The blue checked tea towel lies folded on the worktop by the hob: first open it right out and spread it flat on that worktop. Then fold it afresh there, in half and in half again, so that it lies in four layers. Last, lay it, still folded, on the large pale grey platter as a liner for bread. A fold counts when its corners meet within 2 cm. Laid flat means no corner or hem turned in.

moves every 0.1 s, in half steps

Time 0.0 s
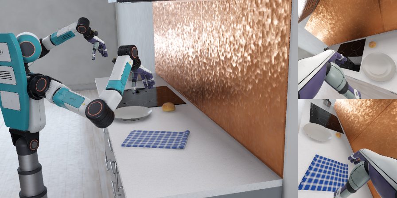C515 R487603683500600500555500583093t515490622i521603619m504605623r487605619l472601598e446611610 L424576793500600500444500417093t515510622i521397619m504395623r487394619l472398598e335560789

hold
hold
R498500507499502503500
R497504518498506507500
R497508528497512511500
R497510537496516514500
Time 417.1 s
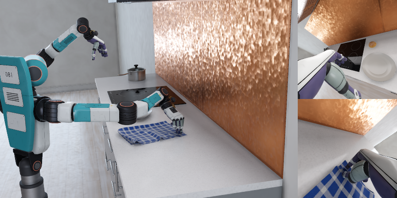C515 R534672716503600497566495425000t515541624i516562622m506538588r491531578l482532570e469629668 L424576793500600500444500417093t515510622i521397619m504395623r487394619l472398598e342575781

Rt500507498
Ri501496499m500498499
hold
R499502498i500498500
Ri499505501 L499498498
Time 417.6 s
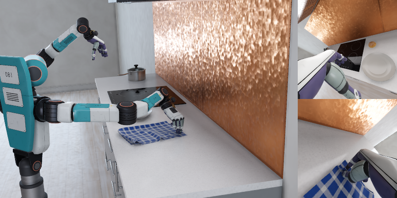C515 R534673715503600497566495425000t516542623i516559622m506538588r491531578l482532570e469629667 L424576793500600500444500417093t515510622i521397619m504395623r487394619l472398598e342575781

R500500500i499504501
R500500500t499506499i500499500
R500500500t499502499i501496499
Ri501495499
hold
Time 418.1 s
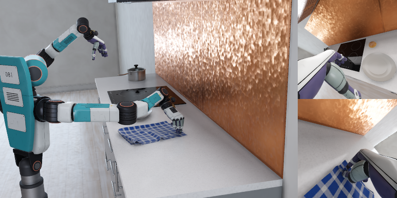C515 R534672716503600496566495425000t516542623i516559622m506538588r491531578l482532570e469629668 L424576793500600500444500417093t515510622i521397619m504395623r487394619l472398598e342575781

Rt499502499i500499500
Ri500498500
Rt499502499i500497499
Ri500496499
Rt499502499
Ri500499500
Rt499502499i500497499
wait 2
Rt499502499i500499500
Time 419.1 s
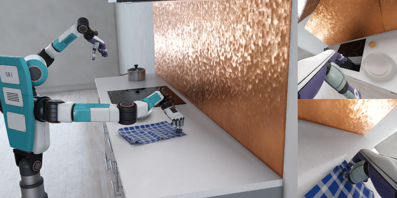C515 R534673716503600496567495425000t516540623i517556621m506537587r491531578l482532570e469629668 L424576793500600500445500417093t515510622i521397619m504395623r487394619l472398598e342575781

hold
Rt499501499
Ri501496499
hold
Rt500501500i501496499
R500500494i500496499
Rt499501500i500496499
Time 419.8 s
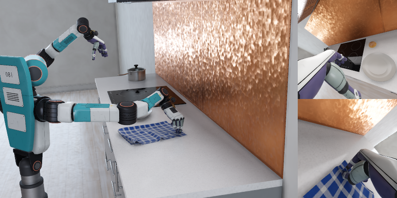C515 R534673715503600496566495425000t516539623i517554620m506536587r491531578l482532570e469629667 L424576793500600500444500417093t515510622i521397619m504395623r487394619l472398598e342575781

Ri500496498
Ri501496499
Ri500498499
Ri500500501
Ri500497499
Rt499500499i499505501
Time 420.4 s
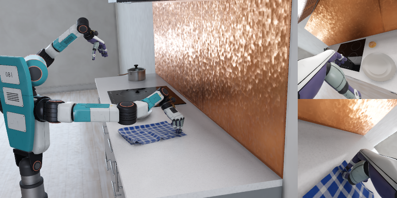C515 R534673715503600497566495425000t516538623i517553620m506536587r491531578l482532570e469629667 L424576793500600500444500417093t515510622i521397619m504395623r487394619l472398598e342575781

Rt499496499i498509502
Rt499492498i498513502
Rt499492499i499506501
Rt499493499i500501500
Rt500504500i500499500
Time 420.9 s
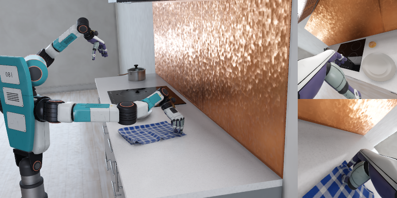C515 R534673715503600496566495425004t515531621i516564622m506536587r491531578l482532570e469629667 L424576793500600500444500417093t515510622i521397619m504395623r487394619l472398598e342575781

Rt501511498i501496499m500499497r500499496l501499498
Rt502513498i501493499m500498496l502499496
Rt501509498m500498496r501499496
Rm501498496r501499496l502500496
Rt500507499i501494499m501498496r500499496l501499496
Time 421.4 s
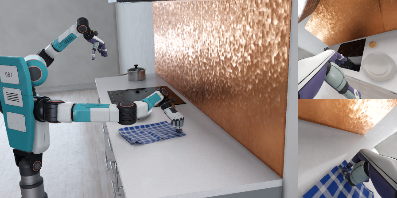C515 R534673715503600496567495426000t516542619i516558621m506535583r492530573l483531565e469629667 L424576793500600500445500417093t515510622i521397619m504395623r487394619l472398598e342574781

Rt500508498i501493498m500498496r500499496l501499496
R499498498t500509498i501493498m500498496r500499496l501499496
Rt500510498i501493498r500499496l501500496
Rm501499496r500499496
Rr500499496
Ri501492498m500499496r500500496l500501498
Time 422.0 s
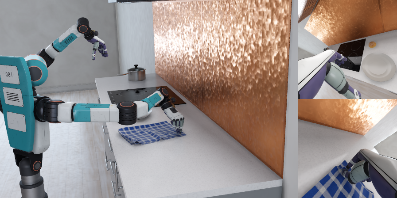C515 R534673715503600496566495425000t517544621i517557621m507535581r492528567l484530558e469629667 L425576793500600500444500417093t515510622i521397619m504395623r487394619l472398598e342575781

Rt499510496m500499496
Rt500511496m500499496r500500497
Ri502491497m500499496r500501497
Rm500499496
Rm501499496
Rm501499496
Rm501499496
Rm500499496
R499500504m500499496
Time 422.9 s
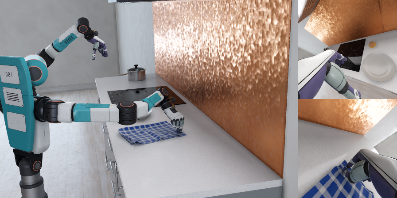C515 R534673715503600496566495425000t517545621i517557621m507534575r492529564l483531556e469629667 L425576793500600500444500417093t515510622i521397619m504395623r487394619l472398598e342575781

R497500505
Rm500499497
hold
Rm500499497
hold
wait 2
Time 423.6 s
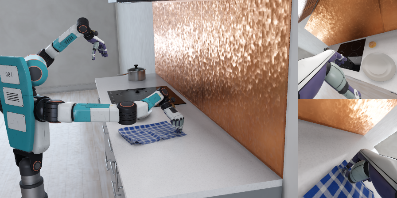C515 R534673716503600496566495425000t517545621i517557621m507533571r492529564l483531556e469629668 L424576793500600500444500417093t515510622i521397619m504395623r487394619l472398598e342575781

R501490497
R503482495
R503480491506502504500
R505482488511502509500
R508480485514500512500
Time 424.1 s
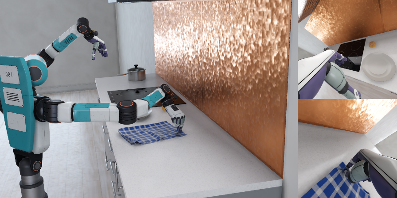C515 R535669714499600502566502425000t517545621i517557621m506533571r492529564l483531556e469628666 L424576793500600500444500417093t515510622i521397619m504395623r487394619l472398598e342575781

R508482485515500514500
R505488490
R501496497503500503500
hold
hold
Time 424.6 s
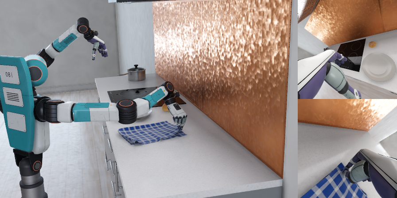C515 R535667713493599508566510425000t517545621i517557621m506533571r492529564l483531556e469627665 L424576793500600500444500417093t515510622i521397619m504395623r487394619l472398598e342575781

hold
hold
R499498496 L497498499
R500498494
R501498497 L498500501
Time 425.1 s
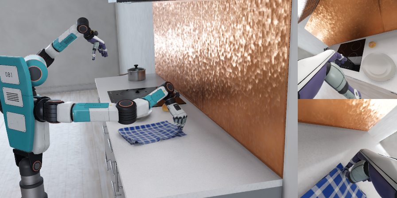C515 R536667711493599508565510425000t517545621i517557621m506533571r492529564l483531556e469627664 L424576793500600500444500417093t515510622i521397619m504395623r487394619l472398598e342575781

R501498502 L498500501
R499498503
hold
hold
hold
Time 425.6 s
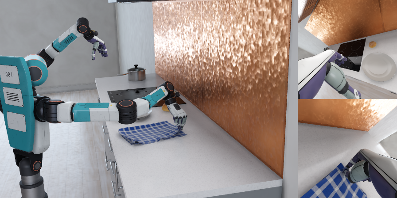C515 R536667712493599508566510425000t517545621i517557621m506533571r492529564l483531556e469627665 L424576793500600500444500417093t515510622i521397619m504395623r487394619l472398598e342575781

R504502492503500501500
R508504487506500504500
R508508487506502504500
R506514492505500503500 L500498500
R504518494505500503500
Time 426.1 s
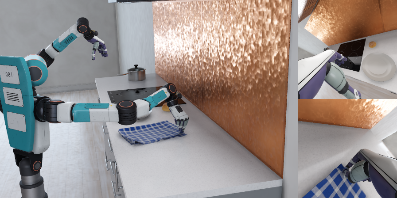C515 R537669710490599512565515426000t517545621i517557621m506533571r492529564l483531556e469627663 L424576793500600500444500417093t515510622i521397619m504395623r487394619l472398598e342575781

R503516495503500503500
R501510496
hold
hold
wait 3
R501498502
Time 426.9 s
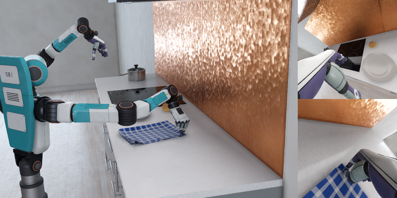C515 R538671710489599513565517426000t517545621i517557621m506533571r492529564l483531556e469628663 L424576793500600500444500417093t515510622i521397619m504395623r487394619l472398598e342575781

hold
R499498503
hold
hold
hold
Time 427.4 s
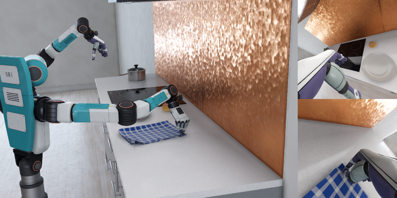C515 R538671710489599513565517426000t517545621i517557621m506533571r492529564l483531556e469628663 L424576793500600500444500417093t515510622i521397619m504395623r487394619l472398598e342575781

hold
hold
hold
hold
hold
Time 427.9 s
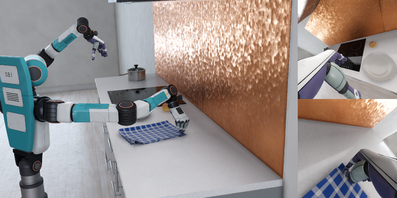C515 R537671710489599513565517426000t517545621i517557621m506533571r492529564l483531556e469628663 L424576793500600500445500417093t515510622i521397619m504395623r487394619l472398598e342575781

R500500500 L500500500
R501500497 L502500499
Rt500510496
R505498496497494499500t499507497i500492498m500499501r499500501l500500502
R509500495494484496500t499501499i500496499m500500507r499499505l500500505
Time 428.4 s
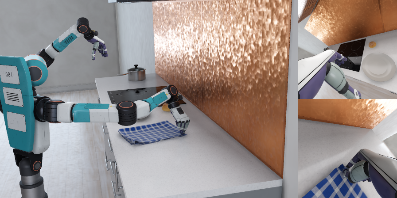C515 R539671710489599511568515428000t516545621i517557621m506533572r492529565l483531557e469628663 L424576793500600500444500417093t515510622i521397619m504395623r487394619l472398598e342575781

R509500495493484492500t499491500i499503500m500501509r499501508l500500508
R505500496492492490500t499493501i500499500m500503513l500500508
R504500499493498492500t499494500i499502500r500501504
R503502497491500492500t500498500i500501500m500502507r500501503e501494502
R503502497491500492500t500496500i499504501r500501503l500501502
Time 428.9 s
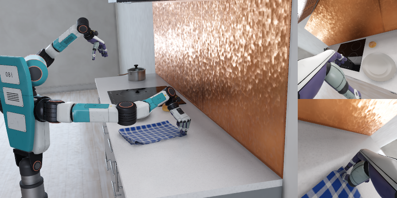C515 R540672708497600503572504431000t515536622i516559622m506536586r491530575l483531565e469628662 L424576793500600500444500417093t515510622i521397619m504395623r487394619l472398598e342575781

R503498495493500492500t500494500i499507501r500501503l500501502
R503500495t500491500i499509501r500501503l500501502
R504502494t500491500i499509501l500501504
R508502491
R511500488
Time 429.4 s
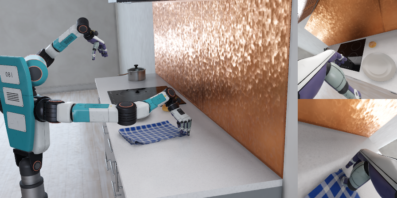C515 R542672707499600501572501431013t515525622i515570623m506536587r491532578l482532570e469628662 L424576793500600500444500417093t515510622i521397619m504395623r487394619l472398598e342575781

R512500486
R515500487l500500501
R513490487
R508474491
R501468497502508499500
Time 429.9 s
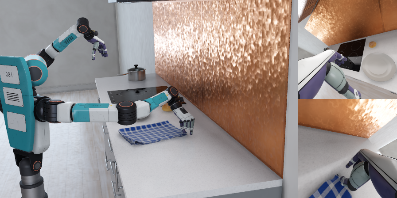C515 R545669704499600501572501430014t515525622i515570623m506536587r491532579l482532570e469627662 L424576793500600500444500417093t515510622i521397619m504395623r487394619l472398598e342575781

R494472506505516503500
R487480517506522506500
R480486523509528508500
R479488526511532509500
R478490524511534509500
